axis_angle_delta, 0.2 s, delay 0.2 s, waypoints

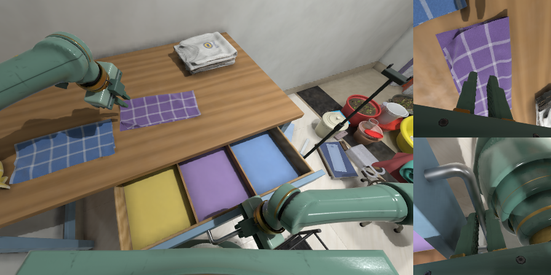R 209 -99 730, -12 32 -94, -92 -39 -1, 12. L 560 261 891, 37 -7 -93, 91 -17 38, 16. Base. Head 0 57. Camera 172 0 1275, 54 0 -84, 0 -100 0

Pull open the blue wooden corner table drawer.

right position: -0.6 -0.4 0.0; rotation: -0.42 0.91 0.02 0.8; gripper: 0.0
left position: 0.0 -0.1 -0.1
